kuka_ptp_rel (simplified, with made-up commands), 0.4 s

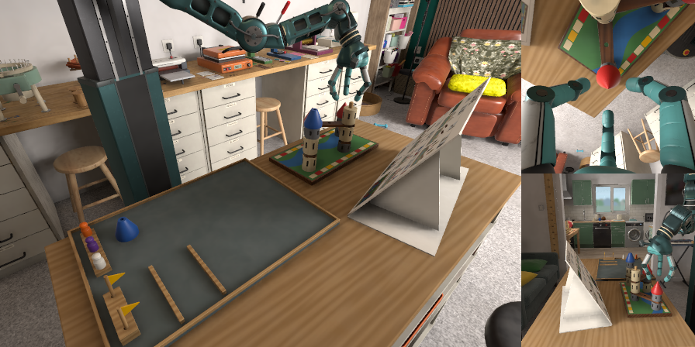R joints -44 52 56 -31 -81 -130, 545 374 164, 0 0 -100, -99 14 0, 56, tips 0 -36 152, 32 18 152, -32 18 152. Torso joints 720. Base. Camera 829 -546 470, -47 68 -56, 83 56 -2

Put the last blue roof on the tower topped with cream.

PTP_REL {A1 0.83, A2 3.18, A3 9.88, A4 -0.12, A5 -11.20, A6 -5.97}
